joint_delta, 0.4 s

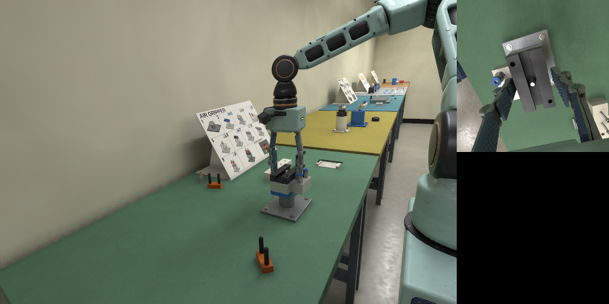R joints 86 46 87 120 -51 68 -63, 393 -139 124, 0 0 -100, 100 -3 0, 64. Torso joints 356. Base. Camera 115 488 400, 58 -76 -30, -80 -59 -8

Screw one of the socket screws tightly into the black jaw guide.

R507494513493511511492499 B500500500
